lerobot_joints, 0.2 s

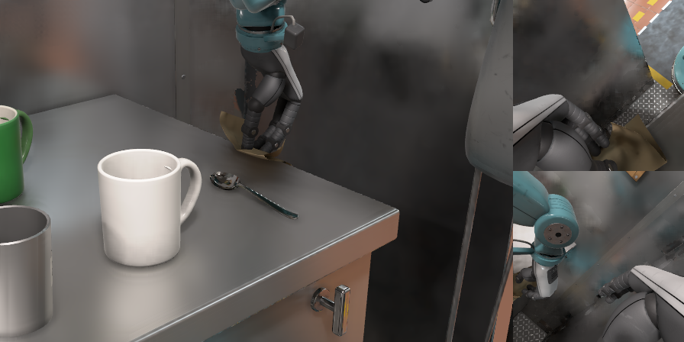R joints 20 -5 -27 130 -14 -115 18, 398 -97 216, 0 0 -100, 100 0 0, 96, tips 15 -12 123, 21 106 124, 4 106 125. L joints 59 3 -77 52 60 -65 -42, 492 35 7, 7 44 -90, -7 90 43, 17, tips 15 -31 124, 21 -63 126, 4 -62 125. Torso joints 465. Camera -209 740 400, 65 -65 -40, -70 -71 2
{"right_j1.pos": 20.0, "right_j2.pos": -5.0, "right_j3.pos": -26.8, "right_j4.pos": 130.4, "right_j5.pos": -14.1, "right_j6.pos": -114.7, "right_j7.pos": 18.3, "right_grip.pos": 100, "right_thumb_x.pos": 15.0, "right_thumb_y.pos": -12.0, "right_thumb_z.pos": 123.1, "right_index_x.pos": 21.2, "right_index_y.pos": 105.6, "right_index_z.pos": 124.3, "right_middle_x.pos": 4.0, "right_middle_y.pos": 106.3, "right_middle_z.pos": 125.3, "left_j1.pos": 58.5, "left_j2.pos": 3.1, "left_j3.pos": -76.6, "left_j4.pos": 51.6, "left_j5.pos": 60.2, "left_j6.pos": -65.5, "left_j7.pos": -41.6, "left_grip.pos": 17, "left_thumb_x.pos": 15.0, "left_thumb_y.pos": -31.1, "left_thumb_z.pos": 124.2, "left_index_x.pos": 20.8, "left_index_y.pos": -63.1, "left_index_z.pos": 125.7, "left_middle_x.pos": 4.0, "left_middle_y.pos": -62.4, "left_middle_z.pos": 124.9, "t1.pos": 464.6}

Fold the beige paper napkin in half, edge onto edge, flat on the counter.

{"right_j1.pos": 20.0, "right_j2.pos": -5.0, "right_j3.pos": -26.8, "right_j4.pos": 130.4, "right_j5.pos": -14.1, "right_j6.pos": -114.7, "right_j7.pos": 18.3, "right_grip.pos": 100, "right_thumb_x.pos": 15.0, "right_thumb_y.pos": -12.0, "right_thumb_z.pos": 123.1, "right_index_x.pos": 21.2, "right_index_y.pos": 105.6, "right_index_z.pos": 124.3, "right_middle_x.pos": 4.0, "right_middle_y.pos": 106.3, "right_middle_z.pos": 125.3, "left_j1.pos": 58.5, "left_j2.pos": 3.0, "left_j3.pos": -76.6, "left_j4.pos": 51.3, "left_j5.pos": 60.2, "left_j6.pos": -65.6, "left_j7.pos": -41.6, "left_grip.pos": 20, "left_thumb_x.pos": 15.0, "left_thumb_y.pos": -30.2, "left_thumb_z.pos": 124.4, "left_index_x.pos": 20.8, "left_index_y.pos": -63.1, "left_index_z.pos": 125.8, "left_middle_x.pos": 4.0, "left_middle_y.pos": -64.4, "left_middle_z.pos": 125.9, "t1.pos": 464.5}
